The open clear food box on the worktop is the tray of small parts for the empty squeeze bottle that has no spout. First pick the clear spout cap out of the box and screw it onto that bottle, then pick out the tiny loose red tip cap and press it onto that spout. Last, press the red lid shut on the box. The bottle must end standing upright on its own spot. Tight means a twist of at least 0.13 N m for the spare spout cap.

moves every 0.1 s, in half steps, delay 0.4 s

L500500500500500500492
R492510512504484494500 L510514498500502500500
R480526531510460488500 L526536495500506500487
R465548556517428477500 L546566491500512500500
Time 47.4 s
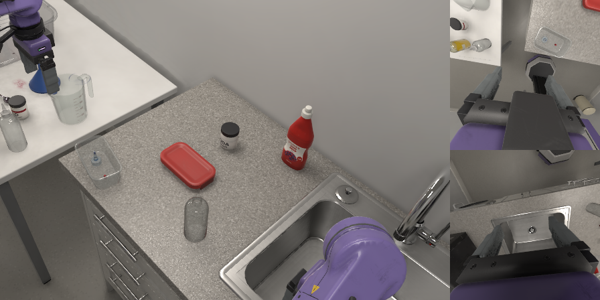C547 R549660310500600500429500571094e493636256 L404674462500600500570500429094e372606385

R452566578522400466500 L562588489500518500488
R441578595522382456500 L572602488500520500500
R434582604521374447500 L576610486500520500489
R431582607518372440500 L576614486501520497500
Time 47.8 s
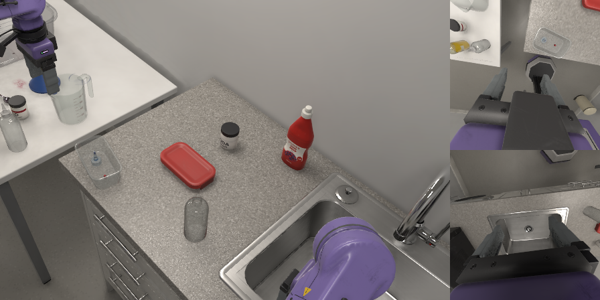C547 R546663314505600505418501557094e494640252 L407678461500600500569500427073e374607386

R429580608513374433500 L572616488501518497494e557542526
R427580608511376427500 L562620489501516497500
R427582608507380421500 L550624492500514500500
R426582609504384415500 L534620494
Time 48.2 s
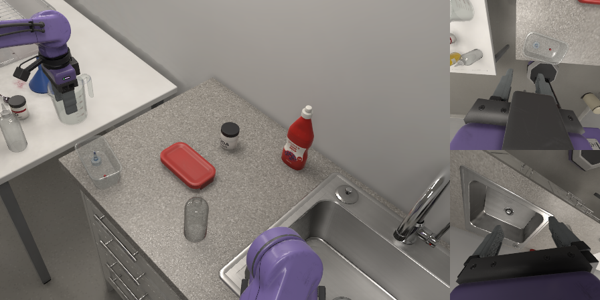C547 R537676330522594524403524496094e494653244 L419695459499600500560500420050e381611390

R423582608502388408500 L518610497
R423580608499394400500 L508580499
R420580607499400394500 L500546500
R420580607497408390500
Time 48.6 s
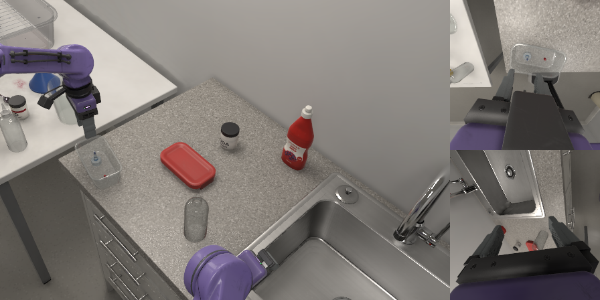C547 R527689347536580547444559442094e494661240 L428715457499600499553500415044e390619395

R420580605496416388500
R418578601495424384500
R418576601497432384500
R421572596498442387500
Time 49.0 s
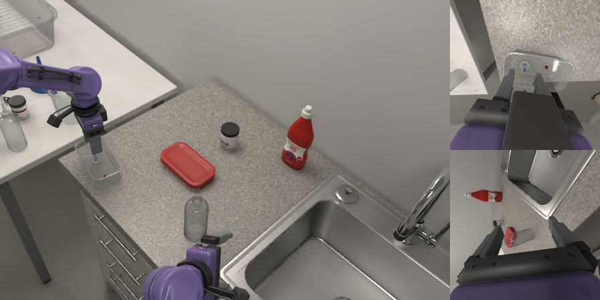C547 R515702365543559569520568429094e497662243 L429725457500600500553500415044e392623398

R427562585502454397500 L500500500
R440550567503466418500
R462530540504480447500
hold
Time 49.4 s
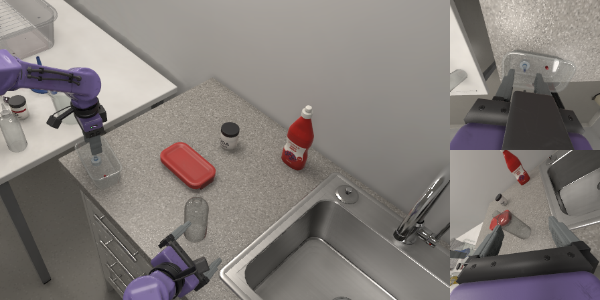C547 R504715381543534584579532447094e504660263 L429725457500600500553500415044e392623398

R493504505
hold
R500500500
R501500502
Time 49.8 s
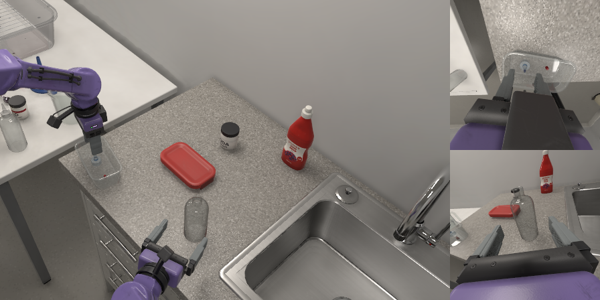C547 R496721389539518590592501460094e507663279 L429725457500600500553500415044e392623398

R508502516 L500516500
R519506533500498500500 L500532500
R529512555 L500552500
R534516568 L501564502
R533516571500500500500 L500564500
